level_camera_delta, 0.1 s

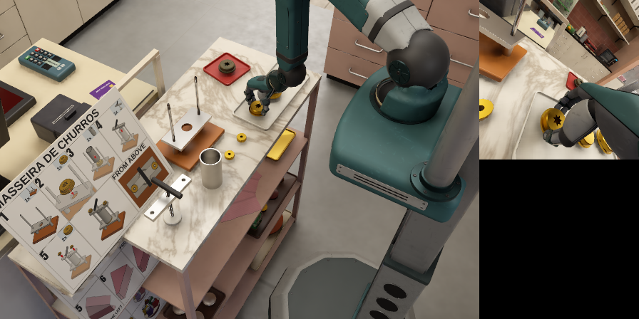R 54 1102 1078, -1 100 0, -62 0 79, 44, tips 15 17 124, 21 75 125, 4 77 125. Base. Camera 1135, 0 78 62, 100 0 0

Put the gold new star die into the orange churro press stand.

R500501500500500500484t501520496i499486497m500492498 B500500500
